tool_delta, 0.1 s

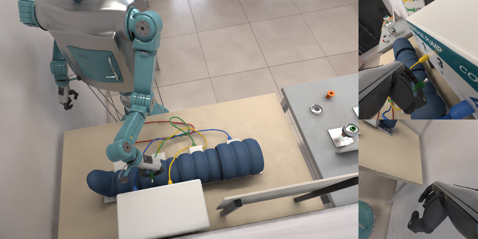R -652 1057 642, 7 99 16, -38 17 -91, 16, tips 17 25 106, 17 69 108, 7 44 74. L -177 933 207, -14 96 -25, -96 -20 -21, 5, tips 17 -32 107, 18 -59 108, 6 -45 63. Base. Camera 1928, -6 90 44, 100 7 0

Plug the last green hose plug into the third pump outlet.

R500500500500500500501t499500500i500500500m500500500 L502501500500498500495t502489494i503513492m500500500 B500500500
